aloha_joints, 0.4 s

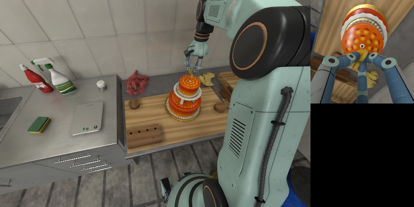R joints 12 21 72 1 84 -12, 502 -109 325, -8 1 -100, 100 0 -8, 3, tips 0 -13 147, 6 4 146, -6 4 146. Torso joints 282. Base. Camera 46 194 686, 60 -13 -79, -21 -98 0
[0.217, 0.365, 1.259, 0.017, 1.470, -0.214, 0.02, 0.000, -0.013, 0.147, 0.006, 0.004, 0.146, -0.006, 0.004, 0.146, 0.282, 0.000, 0.000, 0.000]

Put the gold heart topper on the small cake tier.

[0.224, 0.374, 1.267, 0.034, 1.462, -0.224, 0.00, 0.000, -0.003, 0.142, 0.000, -0.004, 0.141, 0.000, -0.004, 0.141, 0.282, 0.000, 0.000, 0.000]
